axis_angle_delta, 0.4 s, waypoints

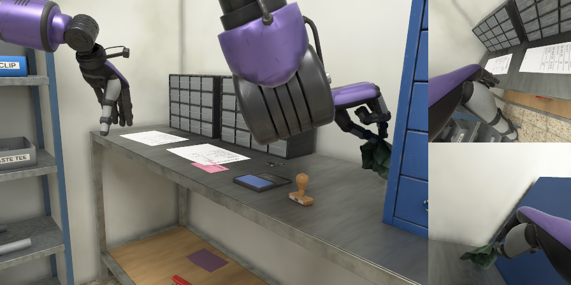R 650 -878 1024, 10 -66 -74, 11 -73 67, 0, tips 26 72 216, 29 95 218, 12 78 110, -18 75 98, -39 73 89. L 764 -25 1008, 0 0 -100, -100 0 0, 168, tips 26 19 216, 37 -182 218, 7 -183 219, -22 -184 213, -49 -181 180. Camera -349 -502 1207, 97 11 -22, 11 -99 1

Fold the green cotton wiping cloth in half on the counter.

right position: -0.6 -1.0 -0.1; rotation: -0.95 -0.20 -0.23 3.6; gripper: 0.1; thumb: 0.2 1.7 -0.6; index: 0.3 -1.5 -0.5; middle: 0.0 0.0 0.0; ring: 0.0 0.1 -0.1; little: 0.1 -0.1 0.0
left position: 0.0 0.0 0.0
